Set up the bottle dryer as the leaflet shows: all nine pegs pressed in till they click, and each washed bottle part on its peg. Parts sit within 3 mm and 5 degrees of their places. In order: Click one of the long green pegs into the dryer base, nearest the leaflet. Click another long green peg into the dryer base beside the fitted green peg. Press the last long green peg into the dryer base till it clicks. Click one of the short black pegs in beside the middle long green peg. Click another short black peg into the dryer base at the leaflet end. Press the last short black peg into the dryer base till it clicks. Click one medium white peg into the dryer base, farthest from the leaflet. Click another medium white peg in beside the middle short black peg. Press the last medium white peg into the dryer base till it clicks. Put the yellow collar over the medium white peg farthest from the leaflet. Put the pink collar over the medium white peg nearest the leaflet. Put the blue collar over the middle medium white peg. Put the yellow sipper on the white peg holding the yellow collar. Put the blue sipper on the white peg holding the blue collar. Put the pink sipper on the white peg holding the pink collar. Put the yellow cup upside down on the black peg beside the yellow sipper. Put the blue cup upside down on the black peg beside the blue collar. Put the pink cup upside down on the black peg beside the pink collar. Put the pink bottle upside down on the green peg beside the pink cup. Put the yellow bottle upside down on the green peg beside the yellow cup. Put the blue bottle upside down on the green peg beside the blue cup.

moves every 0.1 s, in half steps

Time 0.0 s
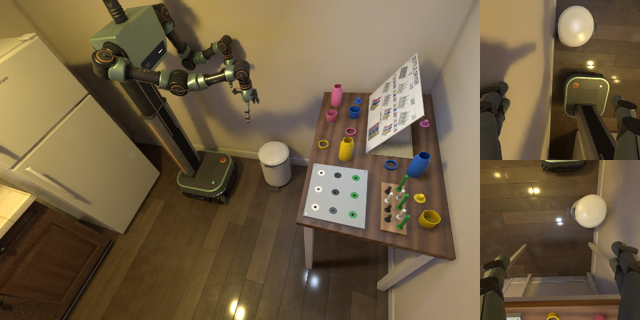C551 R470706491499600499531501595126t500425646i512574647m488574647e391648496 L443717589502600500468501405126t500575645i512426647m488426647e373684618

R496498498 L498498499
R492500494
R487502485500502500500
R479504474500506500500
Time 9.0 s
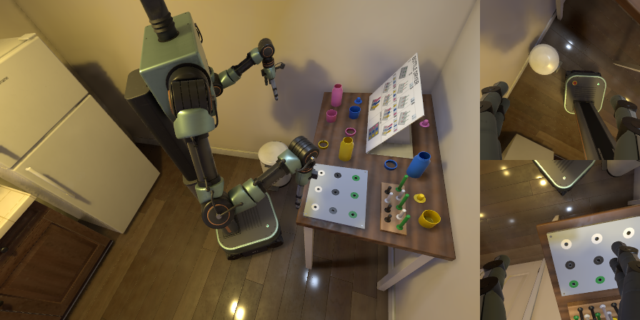C551 R522706367498600499544501590126t500425646i512574647m488574647e452656329 L502702522501600501523501403126t500575645i512426647m488426647e427669510

B543481552
B534484542
B526488532
B517491521
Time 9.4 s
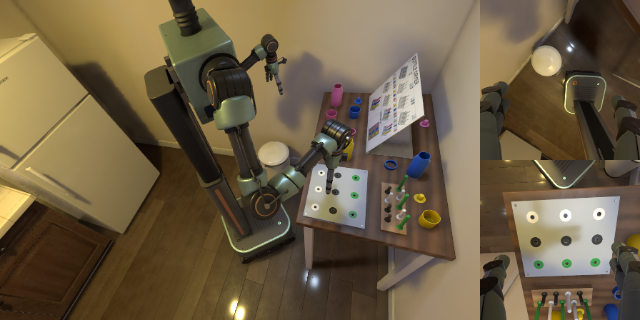C551 R546706379499600499532501595126t500425646i512574647m488574647e482656331 L505702530501600501536501407126t500575645i512426647m488426647e432669508

B508495510
hold
hold
hold
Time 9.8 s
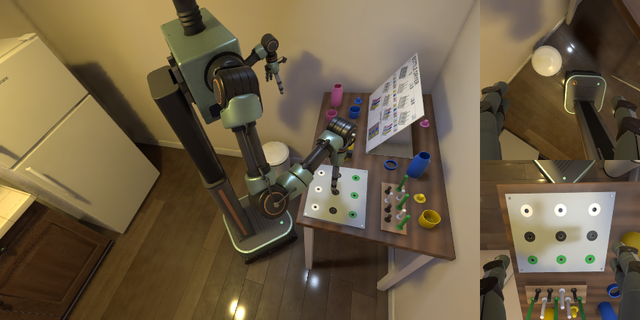C551 R548706380499600499530501595126t500425646i512574647m488574647e486656332 L505702530501600501538501407126t500575645i512426647m488426647e433669507

hold
hold
hold
hold
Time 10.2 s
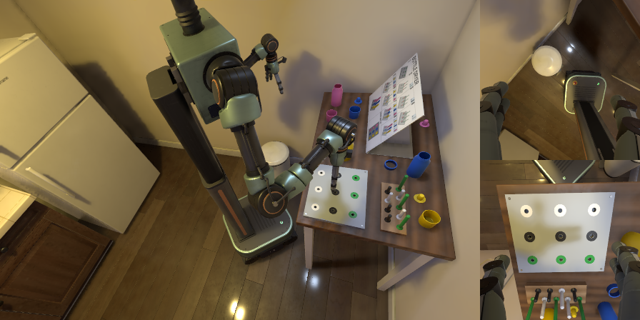C551 R549706381499600499530501595126t500425646i512574647m488574647e486656332 L506702531501600501538501407126t500575645i512426647m488426647e434669507

hold
hold
L502498496502504496500
L510498494503510495500
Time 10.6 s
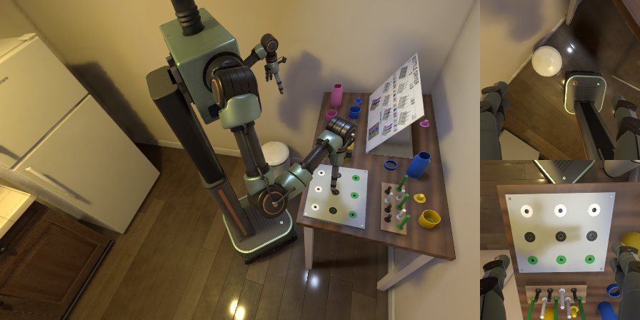C551 R548706381499600499530501595126t500425646i512574647m488574647e486656332 L506702530502600502537501407126t500575645i512426647m488426647e434669506

L517498488502514492500
L523498484503518488500
L527498482505524485500
L530496479507528481500
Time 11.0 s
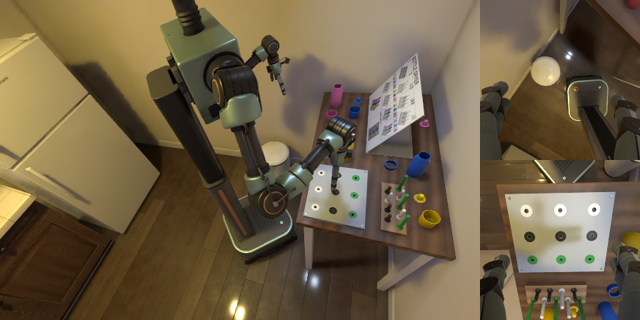C551 R549706381499600499530501595126t500425646i512574647m488574647e486656332 L511702527510599504523501403126t500575645i512426647m488426647e435670501

L534496476507530481500
L535498477507532481500
L537498478507530481500
L537498478507530481500
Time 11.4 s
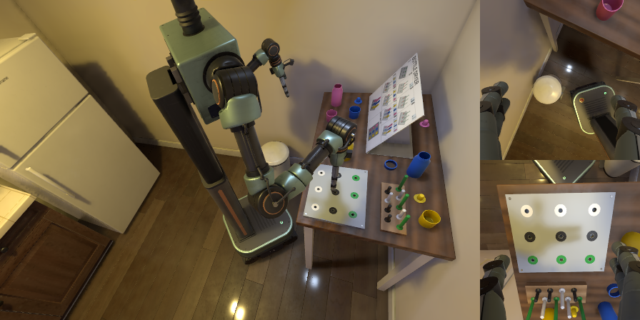C551 R548706381499600499530501595126t500425646i512574647m488574647e486656332 L520701522525597505501505400126t500575645i512426647m488426647e436671493

L535496477507530481500
L534494476507530481500
L532494475505530480500
L532496475505530480500
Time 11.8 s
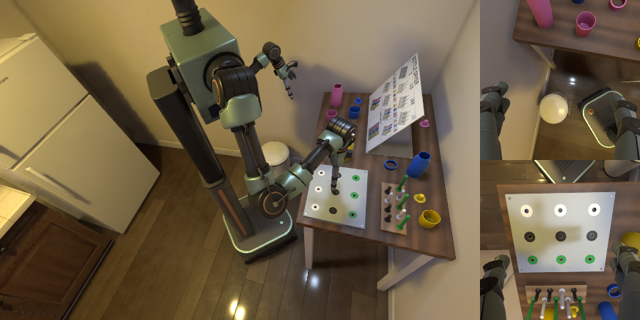C551 R549706381499600499530501595126t500425646i512574647m488574647e486656332 L528701517539592502479511403126t500575645i512426647m488426647e437671486

L534496476507530481500
L535498475507530481500
L534498476507530481500
L533498478505530480500
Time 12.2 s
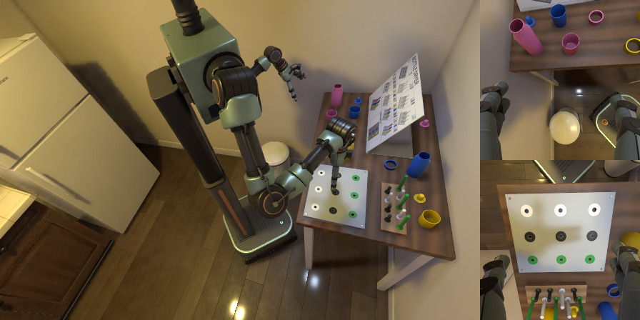C551 R549706381499600499530501595126t500425646i512574647m488574647e486656332 L537700511551586496459520411126t500575645i512426647m488426647e437671482

L535498479505530480500
L536500480507530481500
L538498481508532479500
L536498482505532480500
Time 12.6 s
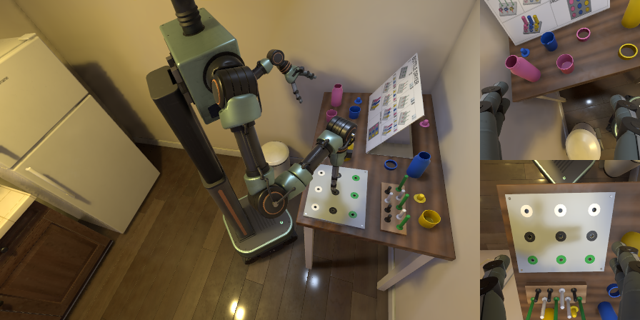C551 R549706381499600499530501595126t500425646i512574647m488574647e486656332 L545700506561578487443531424126t500575645i512426647m488426647e439671482

L536496482505530480500
L536496482505530480500
L535496479507530481500
L533496478507530481500
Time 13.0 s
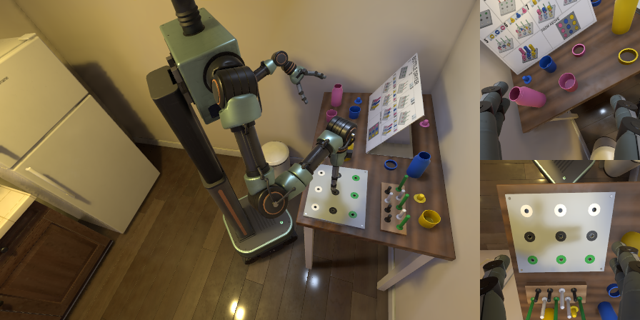C551 R549706381499600499530501595126t500425646i512574647m488574647e486656332 L554699501567570476433543440126t500575645i512426647m488426647e443671485

L534496476505530480500
L535496477505530480500
L535498477507530481500
L537496478507530481500
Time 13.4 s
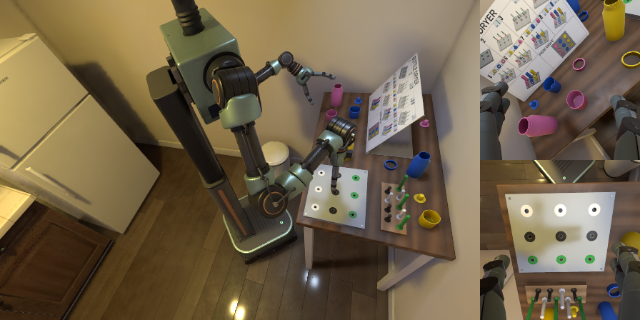C551 R549706381499600499530501595126t500425646i512574647m488574647e486656332 L562699496569562463428556458126t500575645i512426647m488426647e448670487

L535496477507532481500
L535496479507530481500
L535496479507530481500
L535496477505530480500
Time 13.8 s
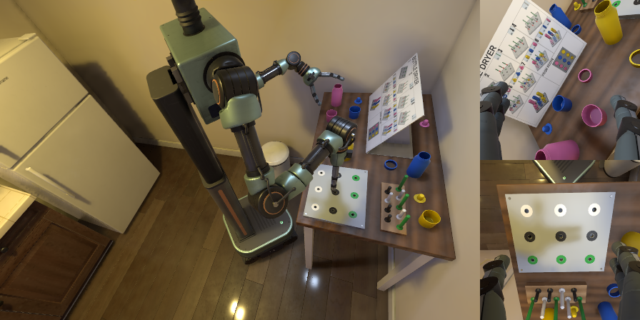C551 R549706381499600499530501595126t500425646i512574647m488574647e486656332 L570698490567554450430568478126t500575645i512426647m488426647e457668491

L537496478505530480500
L539498479507532481500
L536498480507532481500
L535498479507530481500
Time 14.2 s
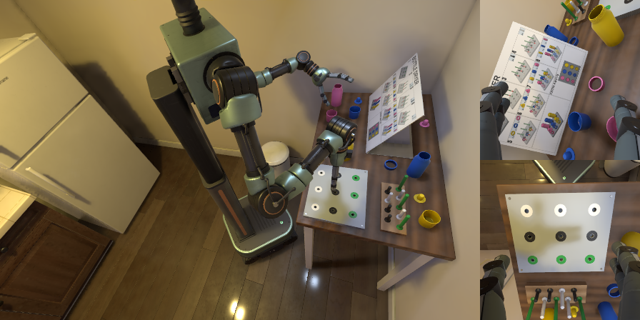C551 R549706381499600499530501595126t500425646i512574647m488574647e486656332 L579698485561548437437578498126t500575645i512426647m488426647e468663495

L535498479506530483500
L536496480506530483500
L530494484506526483500
L524496487506520487500
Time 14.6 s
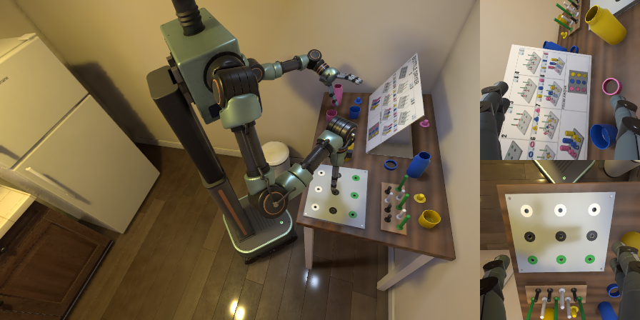C551 R549706381499600499530501595126t500425646i512574647m488574647e486656332 L587698480553543427449585514126t500575645i512426647m488426647e481654499

L518498491504516491500
L512496493503512493500
hold
hold
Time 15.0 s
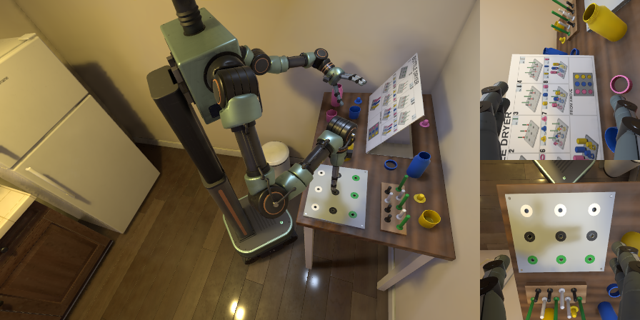C551 R549706381499600499530501595126t500425646i512574647m488574647e486656332 L590698479548542423455587520126t500575645i512426647m488426647e489647502

hold
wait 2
L497498501
hold
hold
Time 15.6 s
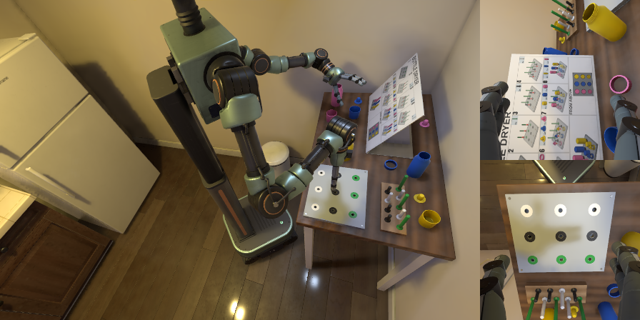C551 R549706381499600499530501595126t500425646i512574647m488574647e486656332 L590698479548542423455587520126t500575645i512426647m488426647e489647502

hold
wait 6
R509498500t500502501i500498501m500498501
R521498499t500509503i500493502m500493502
R534498499t500505500i500496500m500496500
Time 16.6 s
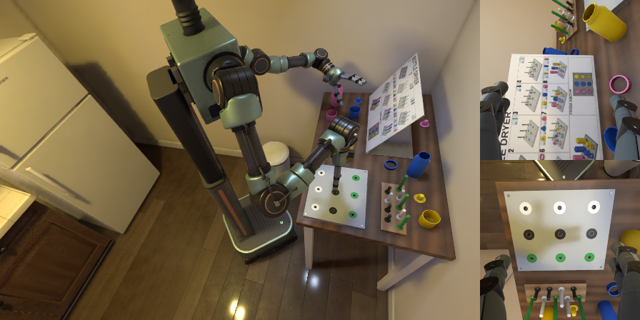C551 R550706380499600499530501595126t500426646i512573647m488573647e488656333 L590698479548542423455587520126t500575645i512426647m488426647e489647502

R546498498t500506499i500493499m500493499
R558498495500502500500t500507499i500496499m500496499
R564498491t500508502i500494502m500494502
R568498493t500499499i500499499m500499499
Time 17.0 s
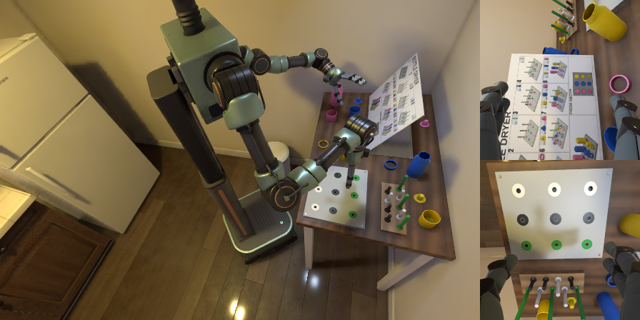C551 R564706379498600499531501595110t500437647i512564647m488564647e497658338 L590698479548542423455587520126t500575645i512426647m488426647e489647502

R571498495t500504499i500491499m500491499
R573500495t500507498
R571502495t500509499i500490499m500490499
R571506495t500508500i500489500m500489500
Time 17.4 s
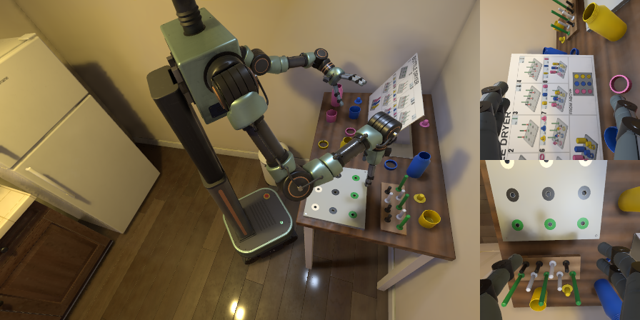C551 R580707378498600499531501595094t500443646i512555647m488555647e508658346 L590698479548543423455587520126t500575645i512426647m488426647e489647502

R569506496t500506500i500488500m500488500
R567506495498502499500t500506500i500488500m500488500
R566508492t500507500i500488500m500488500
R568510493t500507500i500488500m500488500
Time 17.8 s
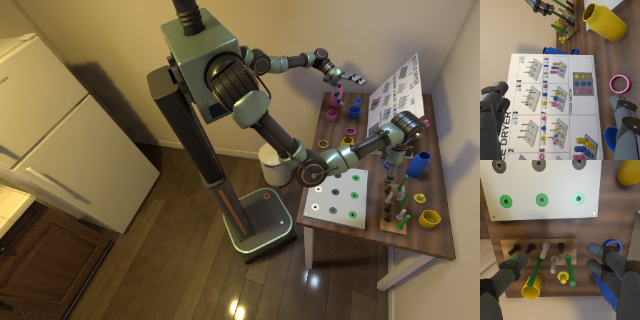C551 R594709376498600499532502595076t500450646i512543647m488543647e520655355 L590698479548542423455587520126t500575645i512426647m488426647e488647502

R567510495501500498500t500508500i500488500m500488500
R561508494t500509500i500495500m500495500
R549506495t500510500i500495500m500495500
R535504497t500512500i500495500m500495500
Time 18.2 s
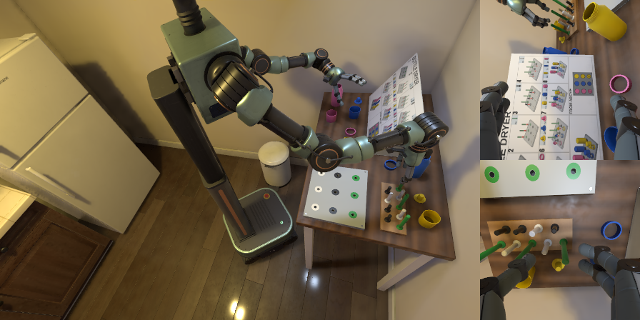C551 R608711375497600500532501595055t500460646i512532647m488532647e531649363 L590698479548543423455587520126t500575645i512426647m488426647e488647502

R523502498i500498500m500498500
Rt500511498i500490498m500490498
Rt500503500i500498500m500498500
Rt500508498i500494499m500494499
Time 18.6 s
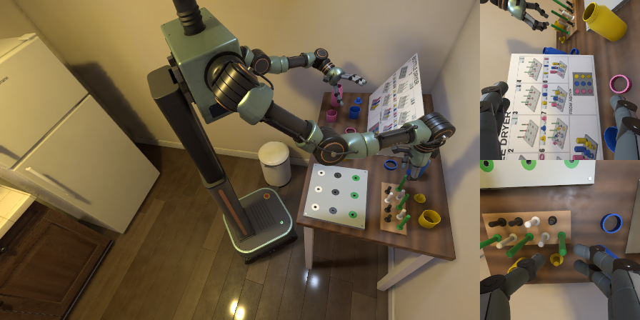C551 R613712374498600500532501595034t500473645i512524646m488524646e534646365 L590698479548542423455587520126t500575645i512426647m488426647e488647502

R497496501t500500501i500502501m500502501
hold
R497498501t500498501i500502501m500502501
R497502501
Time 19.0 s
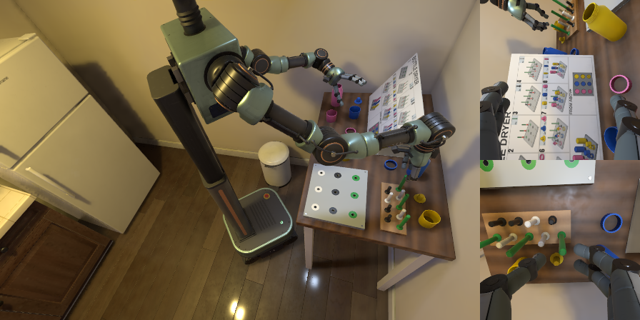C551 R613712374498600499532501595035t500473646i512526647m488526647e534646365 L590698479548542423455587520126t500575645i512426647m488426647e488647502

R500508500t500501500
R502516501t500505499i500496499m500496499
R502522501498498499500t500504500i500496500m500496500
R501528498t500506499i500495499m500495499
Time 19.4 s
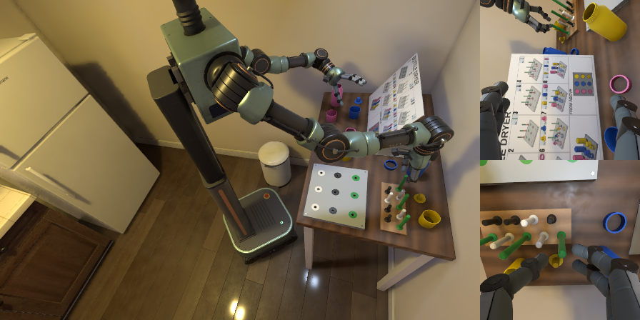C551 R614716374498600499531501595030t500477645i512523646m488523646e536645367 L590698479548542423455587520126t500575645i512426647m488426647e488647502

R499534497t500514495i500488497m500488497
R498534499t500503499i500497499m500497499
R497534501t500496501i500502501m500502501
R497532501
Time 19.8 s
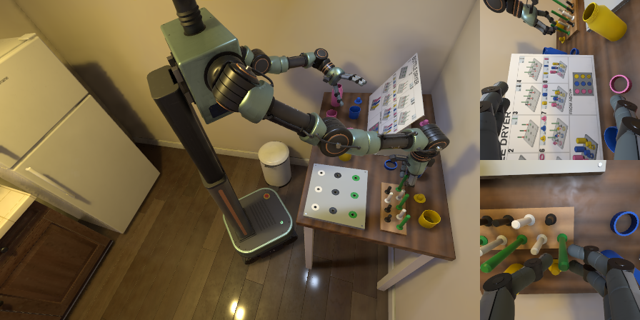C551 R614726374498600499531502595021t500480644i512519646m488519646e539643370 L590698479548542423455587520126t500575645i512426647m488426647e488647502

R497526501
R497516501
R495510502
hold
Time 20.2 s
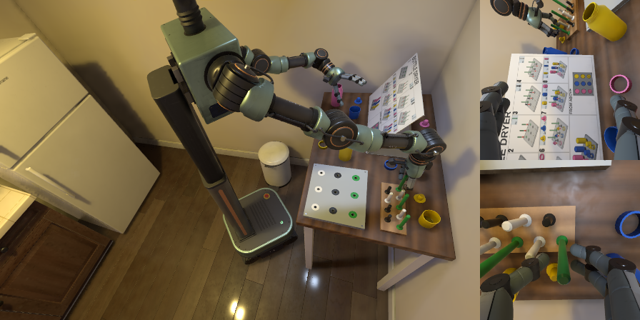C551 R615730374498600499531502595026t500478645i512521647m488521647e542639373 L590698479548542423455587520126t500575645i512426647m488426647e488647502

hold
hold
hold
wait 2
R493494501
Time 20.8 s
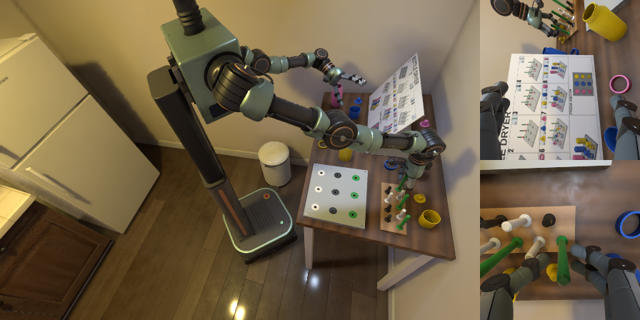C551 R615730374498600499531502595026t500478645i512521647m488521647e542639373 L590698479548542423455587520126t500575645i512426647m488426647e488647502

hold
R493494501
R495494502501500498500
hold
